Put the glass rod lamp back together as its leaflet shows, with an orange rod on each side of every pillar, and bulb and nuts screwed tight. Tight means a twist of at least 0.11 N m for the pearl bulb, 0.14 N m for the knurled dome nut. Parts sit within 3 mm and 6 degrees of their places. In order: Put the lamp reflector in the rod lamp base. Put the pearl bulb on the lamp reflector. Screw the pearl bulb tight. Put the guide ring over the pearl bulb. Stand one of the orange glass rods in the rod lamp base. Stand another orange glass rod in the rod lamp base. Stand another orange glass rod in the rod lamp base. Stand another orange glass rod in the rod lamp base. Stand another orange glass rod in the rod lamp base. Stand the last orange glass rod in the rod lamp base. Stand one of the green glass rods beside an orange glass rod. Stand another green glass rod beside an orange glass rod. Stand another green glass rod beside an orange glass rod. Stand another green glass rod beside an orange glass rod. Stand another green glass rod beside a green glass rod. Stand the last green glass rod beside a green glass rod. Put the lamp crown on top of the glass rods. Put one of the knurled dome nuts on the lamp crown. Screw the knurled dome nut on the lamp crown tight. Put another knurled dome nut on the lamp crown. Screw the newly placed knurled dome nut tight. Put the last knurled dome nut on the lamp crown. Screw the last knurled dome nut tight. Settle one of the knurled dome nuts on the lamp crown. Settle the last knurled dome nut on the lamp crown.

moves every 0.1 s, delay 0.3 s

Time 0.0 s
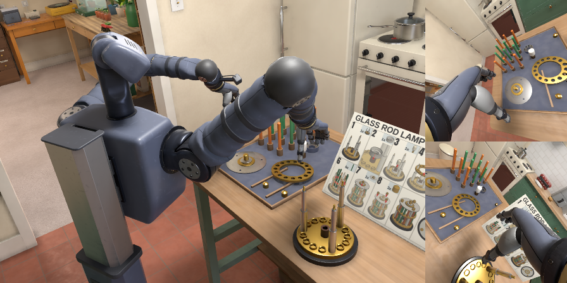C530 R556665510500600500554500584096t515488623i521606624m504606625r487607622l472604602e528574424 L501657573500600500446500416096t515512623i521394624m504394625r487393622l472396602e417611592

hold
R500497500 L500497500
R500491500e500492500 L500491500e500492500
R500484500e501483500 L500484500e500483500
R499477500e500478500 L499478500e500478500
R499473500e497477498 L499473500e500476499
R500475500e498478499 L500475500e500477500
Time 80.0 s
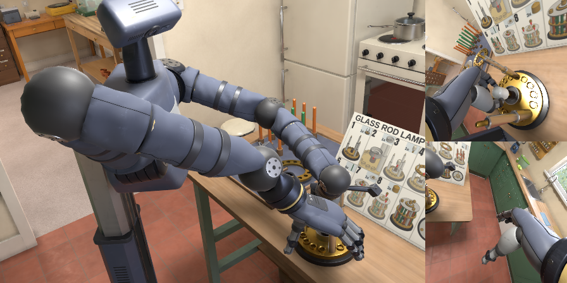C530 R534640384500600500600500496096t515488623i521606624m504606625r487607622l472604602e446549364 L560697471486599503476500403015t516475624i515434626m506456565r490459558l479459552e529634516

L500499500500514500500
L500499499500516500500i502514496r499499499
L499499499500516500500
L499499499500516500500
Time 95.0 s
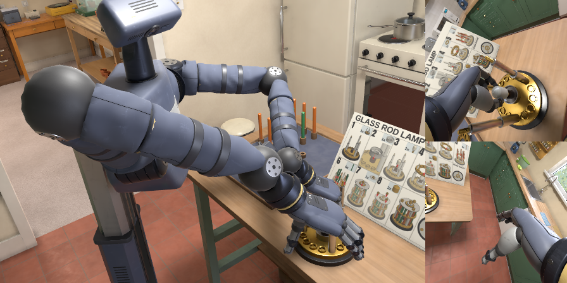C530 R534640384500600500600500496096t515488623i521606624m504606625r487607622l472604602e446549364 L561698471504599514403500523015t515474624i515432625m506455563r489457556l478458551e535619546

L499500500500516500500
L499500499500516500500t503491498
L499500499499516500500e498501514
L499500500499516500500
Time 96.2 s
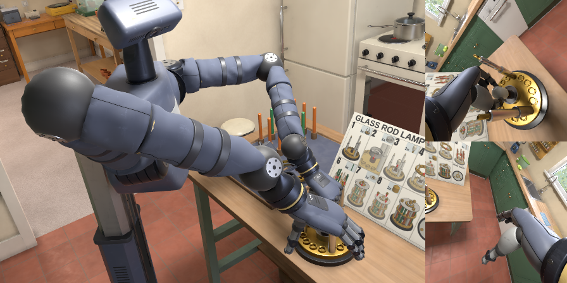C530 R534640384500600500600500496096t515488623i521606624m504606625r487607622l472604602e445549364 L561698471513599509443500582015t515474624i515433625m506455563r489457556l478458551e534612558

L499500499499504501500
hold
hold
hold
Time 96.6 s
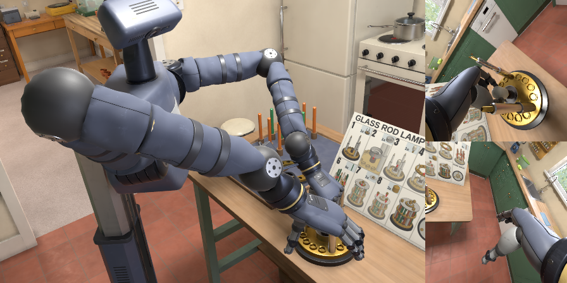C530 R534640384500600500600500496096t515488623i521606624m504606625r487607622l472604602e445549364 L561698471514599507453500588015t516474624i515433625m506455563r489457556l478458551e534609558

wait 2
Lt501495499i500505499
Lt499500500i500501500
Lt500502500i500498500
Lt500503500i500497500
Lt501503500i501496500
Lt500505500i500495500m500501503r500501502l500501501
Lt500505500i500495500m500501507r501504504l501502505
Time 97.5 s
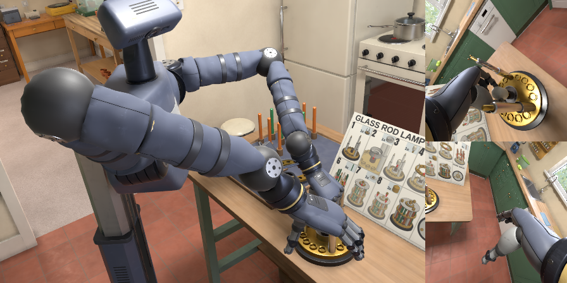C530 R534640384500600500600500496096t515488623i521606624m504606625r487607622l472604602e445549364 L560698470513599506455501589018t515476624i515431625m506455563r489457556l478458551e534609558

Lm500502507r500501505l500501503
Lm500501507r500501503l501502505
Lm500500505r500499505l501501504
Lm500499504
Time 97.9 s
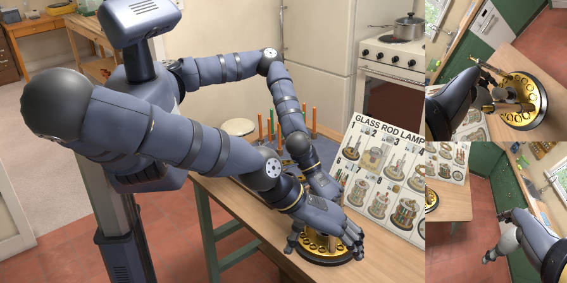C530 R534640384500600500600500496096t515488623i521606624m504606625r487607622l472604602e445549364 L560698470513599506454501589025t515481624i515426625m506457567r490459558l478460554e534609558

Ll501501502
Lr500500502l500500502
hold
Lr500501501
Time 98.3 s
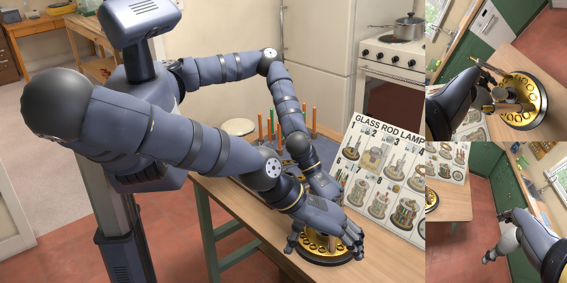C530 R534640384500600500600500496096t515488623i521606624m504606625r487607622l472604602e445549364 L560698470513599506454501589026t515482624i515425625m506457574r490459564l479461558e534609558

L499500500500498500500r500501501
L499499500500496500500
L500499500500493500500
L500500500500489500500
L500500500500486500500
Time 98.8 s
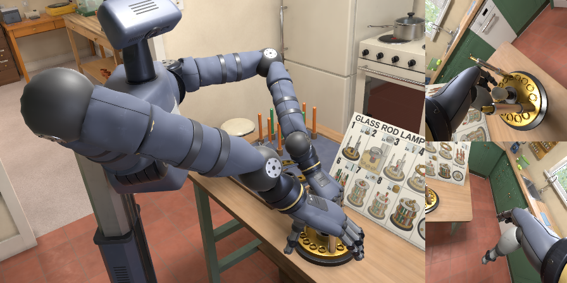C530 R534640384500600500600500496096t515488623i521606624m504606625r487607622l472604602e445549364 L560697470513599507452501588027t515482624i515425625m506456574r490460566l479461560e534610558

L500500500501483500500
L501500500501482500500
L501500499500482499500
L500500499500481499500
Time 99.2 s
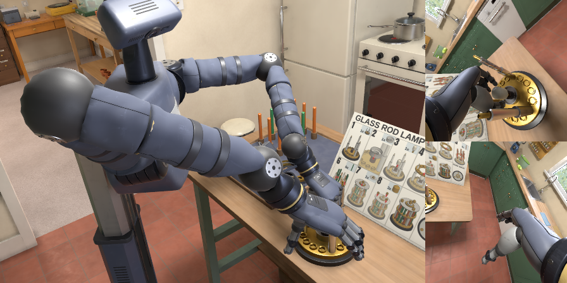C530 R534640384500600500600500496096t515488623i521606624m504606625r487607622l472604602e445549364 L560697471511599509435500576027t515482624i515425625m506456574r490460566l479461560e534614557

L500500500500481500500
L500500500500482500500
L500500500500482500500
L501501500500481500500
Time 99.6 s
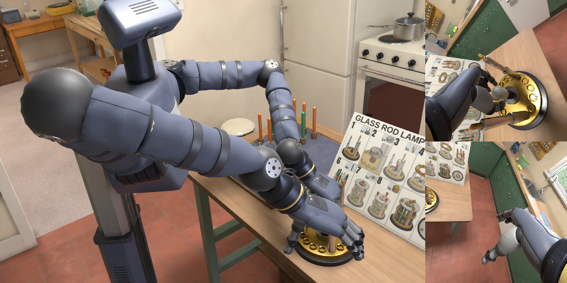C530 R534640384500600500600500496096t515488623i521606624m504606625r487607622l472604602e445549364 L560697471508599512416500554027t515482624i515425625m506456574r490460566l479461560e534619553

L501501500500481500500
L501500500501482500500
L500499500501482500500
L500500500500482500500
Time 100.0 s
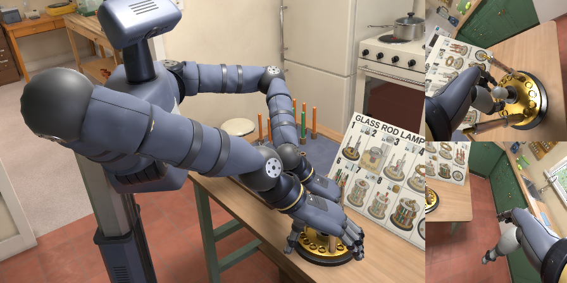C530 R534640384500600500600500496096t515488623i521606624m504606625r487607622l472604602e445549364 L561698471505599513405500532027t515482624i515425625m506456574r490460566l479461560e534621549

L500500500500482500500
L500500500500481500500
L500500500500481500500
L500500500501482500500
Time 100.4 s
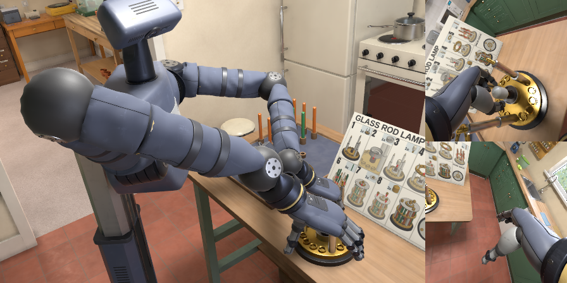C530 R534640384500600500600500496096t515488623i521606624m504606625r487607622l472604602e445549364 L561698471500599514400500502027t515482624i515425625m506456574r490460566l479461560e534625542

L500500499501482500500
L500500500500481500500
L500500501500481500500
L501499500500482500500
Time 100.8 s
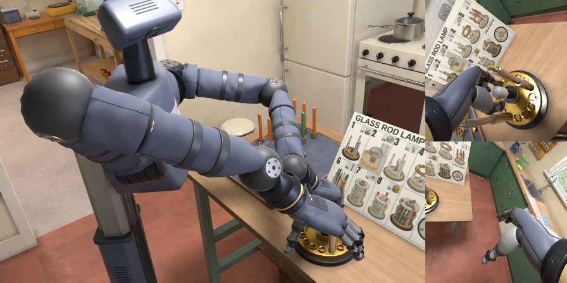C530 R534640384500600500600500496096t515488623i521606624m504606625r487607622l472604602e445549364 L561697470496599514404500473027t515482624i515425625m506456574r490460566l479461560e534628535

L501500501500482500500
L500500501500482500500
L500499501500482500500
L500499500500481500500
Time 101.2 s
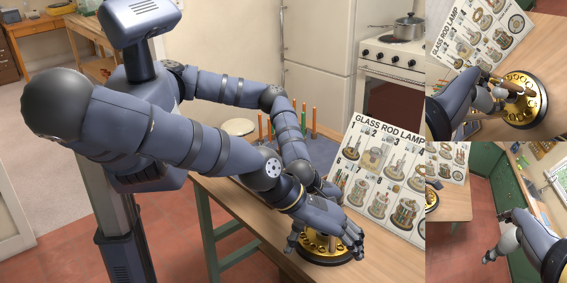C530 R534640384500600500600500496096t515488623i521606624m504606625r487607622l472604602e445549364 L561697471492599512415500447027t515482624i515425625m506456574r490460566l479461560e533630529

L500500501500481500500
L500500500500482500500
L501500501501482500500e496500487
L500500501501483500500
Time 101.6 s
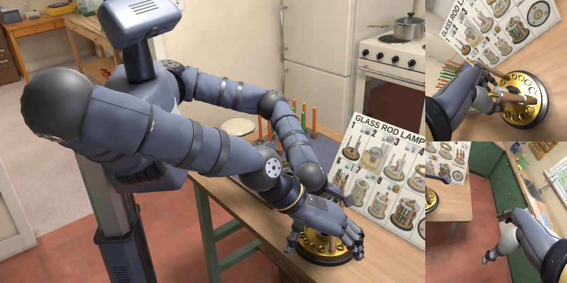C530 R534640384500600500600500496096t515488623i521606624m504606625r487607622l472604602e445549364 L560697471489599509433500426027t515482624i515425625m506456574r490460566l479461560e531633524

L500501500500486500500
L500501500500489500500
L501500501500492500500
L500499501500495500500
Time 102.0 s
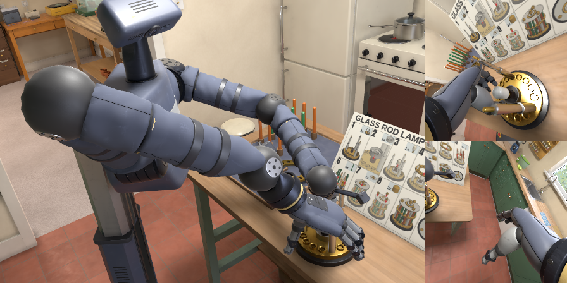C530 R534640384500600500600500496096t515488623i521606624m504606625r487607622l472604602e446548364 L560697471487599507452500412027t515482624i515425625m506456574r490460566l479461560e530633520

hold
hold
hold
Lt500495500i500504500
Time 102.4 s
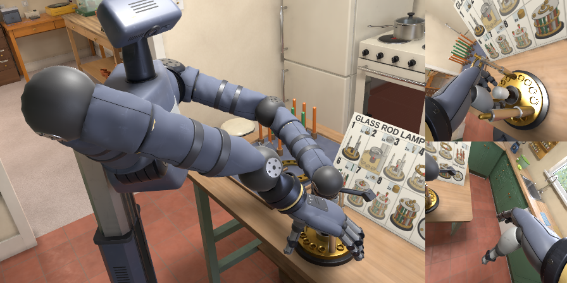C530 R534640384500600500600500496096t515488623i521606624m504606625r487607622l472604602e446549364 L560697471486599506461500408027t515482624i515425625m506456574r490460566l479461560e529634518

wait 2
Lt500496500i500504500
Lt500497500
Lt500497500i500504500
Lt500496500i500504500
Lt500501500i500504500
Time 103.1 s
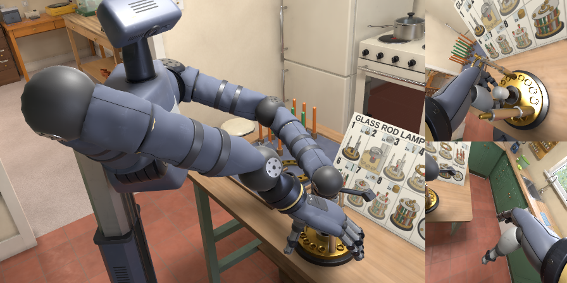C530 R534640384500600500600500496096t515488623i521606624m504606625r487607622l472604602e446549364 L561697471486599506461500408019t515477624i515429625m506456574r490460566l479461560e529634518

Lt500499500i500499500
Lt500495499i500504499r500500499l500500499
Lt501490498i501508498m500500497r500500497l500500497
Lt501488497i501511497l501500497
Lm500500497r500500497
Lt501489498m500500497r500500497l501499497
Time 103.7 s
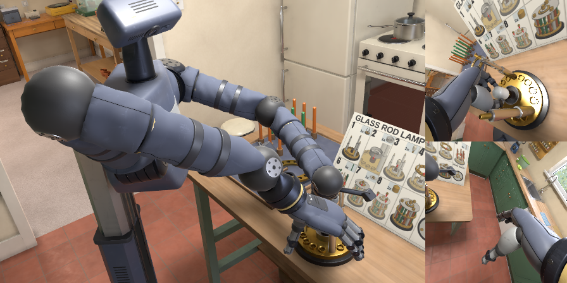C530 R534640384500600500600500496096t515488623i521606624m504606625r487607622l472604602e446549364 L561697471486599506461500408015t515475624i515433625m507456573r490460565l479461559e530634518

Lm500500497
Lm500500497r500500497
Lm500500497r500500497l500500498
L500500500500501500500
L500500500500503500500m500500497r500499497l500500498
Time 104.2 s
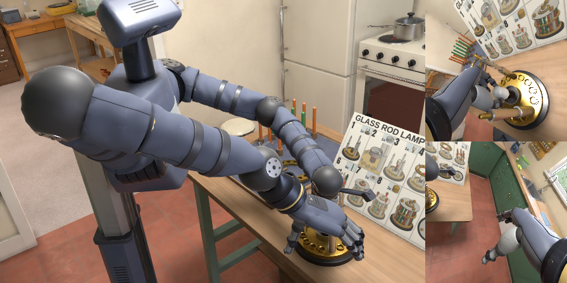C530 R534640384500600500600500496096t515488623i521606624m504606625r487607622l472604602e446549364 L561697471486599506461500408014t515474624i515433625m507456569r490460561l479460555e529634518

L500500500500506500500
L500500500500508500500t500489497i502510498m500500497l500499498
L500500500500511500500
L500500500500514500500m500499498r499499499
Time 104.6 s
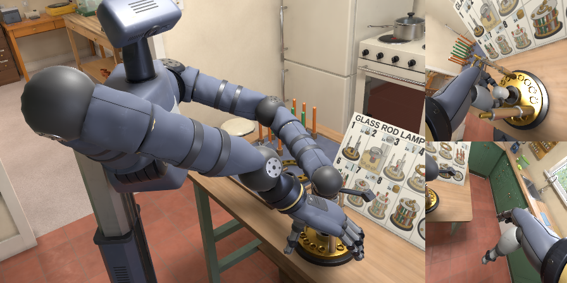C530 R534640384500600500600500496096t515488623i521606624m504606625r487607622l472604602e446549364 L561697471487599506458500409014t515474624i515433625m507456565r490459558l479460553e530633518

L500500501500515500500
L500500500500515500500
L500500500500516500500r500498499l500499500
L500500500500516500500
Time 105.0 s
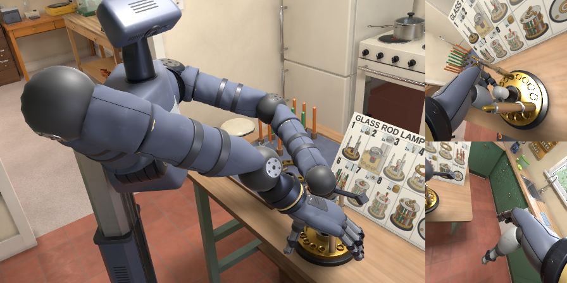C530 R534640384500600500600500496096t515488623i521606624m504606625r487607622l472604602e446549364 L561697471488599509443500418014t515474624i515433625m507456563r490459556l479459551e531632522

L500500499500516500500
L500500499499516500500
L500500499499516500500
L500499499500516500500
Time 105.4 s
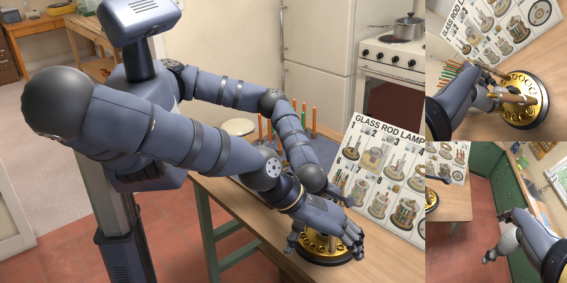C530 R534640384500600500600500496096t515488623i521606624m504606625r487607622l472604602e446549364 L561697471491599512425501434015t515474624i515433625m507455562r490457556l478458551e532629526

L500499499500516500500
L500500499500516500500
L499500500500516500500
L499500499500516500500
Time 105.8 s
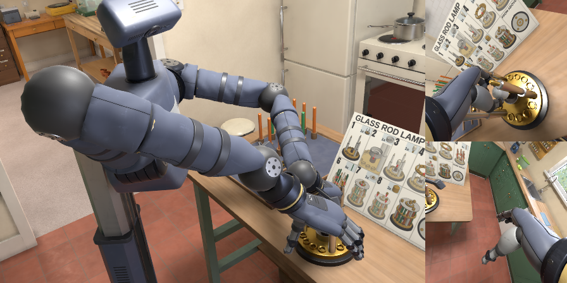C530 R534640384500600500600500496096t515488623i521606624m504606625r487607622l472604602e446549364 L561697471494599513411500454015t514474624i515433625m507455562r490457556l478458551e534627530

L499500499500516500500
L499499499500516500500
L500500500499516501500
L500500499499516501500
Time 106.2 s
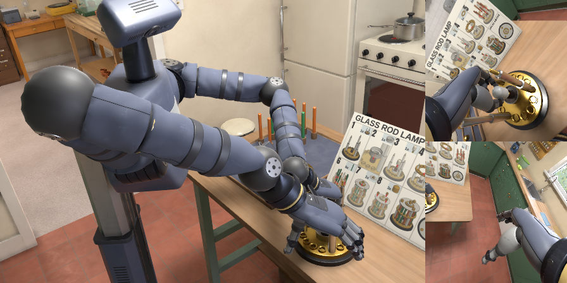C530 R534640384500600500600500496096t515488623i521606624m504606625r487607622l472604602e446549364 L561698471497599515403501477015t514474624i515433625m507455562r490457556l478458551e535624535

L499499499500516500500t502490498i501511497
L499500499500516500500
L500500499500516500500
L499500500500516500500
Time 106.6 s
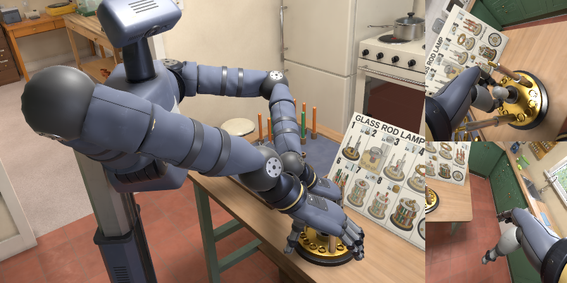C530 R534640384500600500600500496096t515488623i521606624m504606625r487607622l472604602e446549364 L561698471500599515400500501015t514474624i515433625m507455562r490457556l478458551e535621540

L499500500500516500500
L499500499500516500500
L499500500500516500500
L498499500499515500500
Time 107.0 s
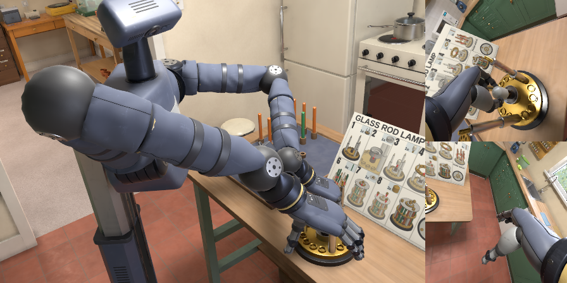C530 R534640384500600500600500496096t515488623i521606624m504606625r487607622l472604602e446549364 L561698471504599515403500525015t515474624i515433625m507455562r490457556l478458551e535618546

L498499500499515500500
L499499500500516500500e498497512
L499499500500516500500
L499500500500516500500
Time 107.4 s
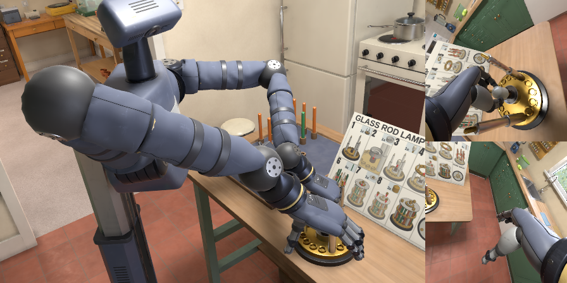C530 R534640384500600500600500496096t515488623i521606624m504606625r487607622l472604602e446549364 L561698471508599513412501547015t515474624i515433625m507455562r490457556l478458551e535615551

L499500500500516500500
L499499500500516501500
L499499500500516501500
L499499500500515500500
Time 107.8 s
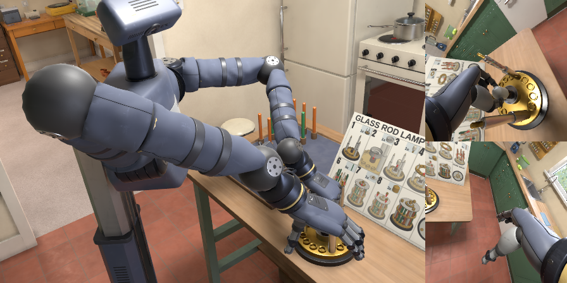C530 R534640384500600500600500496096t515488623i521606624m504606625r487607622l472604602e446548364 L561698471511599511426501567015t515474624i515433625m507455562r490457556l478458551e534613555

L498499500500513500500
L498499500500511500500
L498499500500509500500
L498499500499506500500
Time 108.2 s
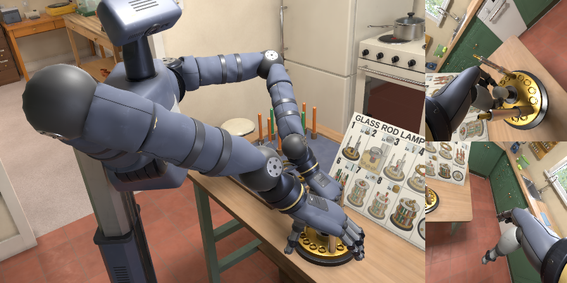C530 R534640384500600500600500496096t515488623i521606624m504606625r487607622l472604602e446548364 L561698471513599509443500582015t515474624i515433625m507455562r490457556l478458551e534609556

L498499500499504500500
hold
L498499499
hold
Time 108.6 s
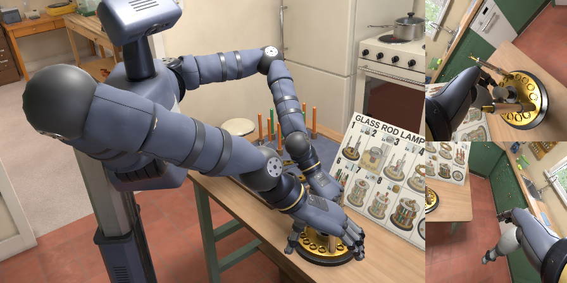C530 R535640384500600500600500496096t515488623i521606624m504606625r487607622l472604602e446548364 L561698471514599507453500588015t514474624i515433625m507455562r490457556l478458551e534607557

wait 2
Lt501495499i501506499
Lt500501500i500501500
Lt500502500i500498500
Lt500503500i500497500
Lt500503500i500496500
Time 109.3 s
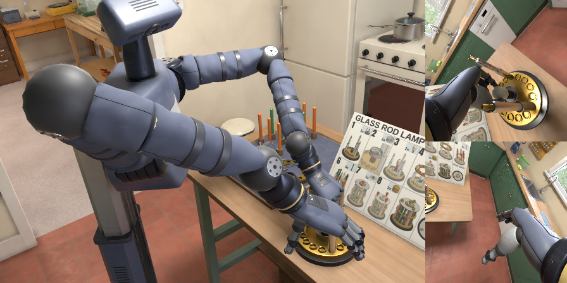C530 R534640384500600500600500496096t515488623i521606624m504606625r487607622l472604602e446548364 L561698471514599506455501589016t514474624i515432625m507455562r490457556l478458551e534607557

Lt500506500i500494500m500501503r500501502l500501501
Lt501505500m500501507r500504504l501502505
Lt501504500m500502507r500501505l500501503
Lm500501507r500501503l501502506
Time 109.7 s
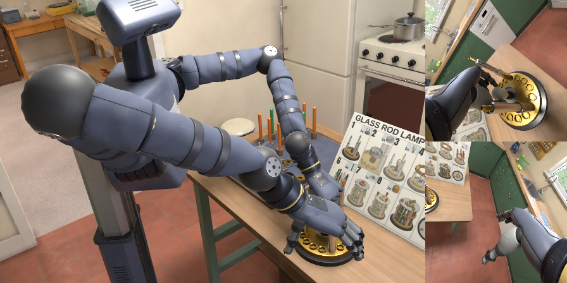C530 R534640384500600500600500496096t515488623i521606624m504606625r487607622l472604602e446548364 L560697470514599506455501589022t514478624i514428625m507455563r490457556l478458551e534607557

Lm500500505r500499505
hold
Lm499499502l500500502
Lr500500502
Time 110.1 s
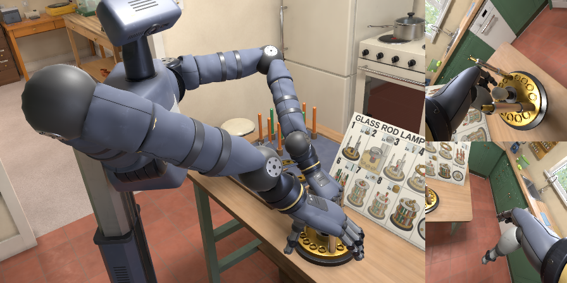C530 R534640384500600500600500496096t515488623i521606624m504606625r487607622l472604602e446548364 L560697470514599506455501589026t515482624i514425625m507457571r490459561l478460556e534607557

Lm500500501l500500501
Lm500500501
L500500500500498500500r500501501
L500500500500495500500
L500500500500492500500
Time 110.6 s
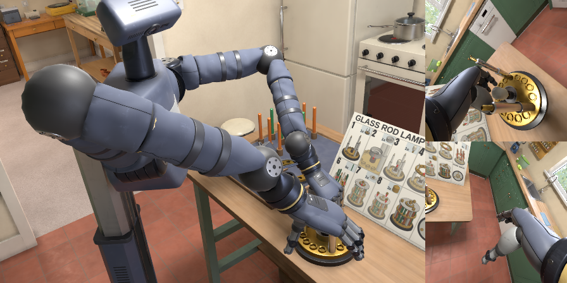C530 R534640384500600500600500496096t515488623i521606624m504606625r487607622l472604602e446548364 L560697471514599506455501589026t515482624i515424625m506457574r490459565l479461559e534607557

L500500500500489500500
L500500499500487500500
L500501499500484500500
L500500499500482500500
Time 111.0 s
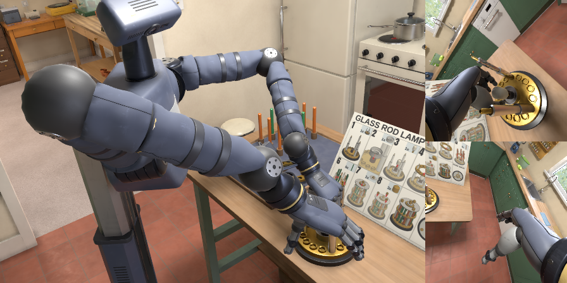C530 R534640384500600500600500496096t515488623i521606624m504606625r487607622l472604602e446548364 L560697471513599507447501584026t515482624i515424625m506457574r490460566l479461559e534609557

L500500500500481500500
L501500500500481500500
L501500499500482500500
L500500499501482500500e502504486
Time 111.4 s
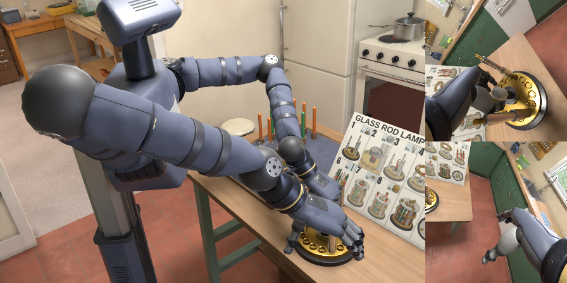C530 R534640384500600500600500496096t515488623i521606624m504606625r487607622l472604602e446548364 L560698470510599511425501566026t515482624i515424625m506457574r490460566l479461559e534615555

L500500500501481500500
L501500500500481500500
L501500500500482500500
L500500501500482500500
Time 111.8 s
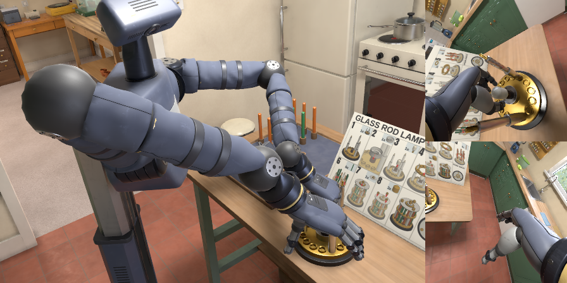C530 R534640384500600500600500496096t515488623i521606624m504606625r487607622l472604602e446548364 L560698470506599513409500542026t515482624i515424625m506457574r490460566l479461559e535618549

L500500501500482500500
L500500500501482500500
L500500499501481500500
L500500499500481500500
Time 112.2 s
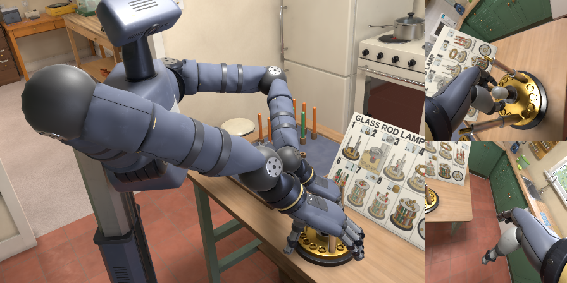C530 R534640384500600500600500496096t515488623i521606624m504606625r487607622l472604602e446548364 L560698471502599514401500516026t515482624i515424625m506457574r490460566l479461559e535621544

L501499500500482500500
L501500501500482500500
L500500501500481500500
L500500500500481500500
